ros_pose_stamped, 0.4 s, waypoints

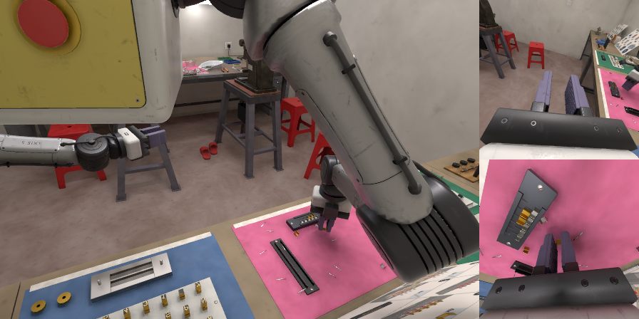R 176 -495 39, 0 0 -100, -39 -92 0, 10. L 371 -43 221, 55 -83 0, -83 -55 0, 24. Base. Camera -339 -189 554, 86 -11 -51, -10 -99 3
right_pose: {position: {x: 0.1759, y: -0.4953, z: 0.0390}, orientation: {x: 0.980, y: -0.197, z: 0.001, w: 0.001}}
right_gripper: {position: 0.0102}
left_pose: {position: {x: 0.3713, y: -0.0435, z: 0.2209}, orientation: {x: 0.623, y: -0.334, z: 0.624, w: 0.333}}
left_gripper: {position: 0.0235}
base: {forward: 0.0000, left: 0.0000, turn_left: 0.000}

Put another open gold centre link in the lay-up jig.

right_pose: {position: {x: 0.1996, y: -0.4782, z: 0.0547}, orientation: {x: 0.999, y: -0.044, z: 0.001, w: 0.002}}
right_gripper: {position: 0.0092}
left_pose: {position: {x: 0.3715, y: -0.0434, z: 0.2210}, orientation: {x: 0.623, y: -0.334, z: 0.624, w: 0.333}}
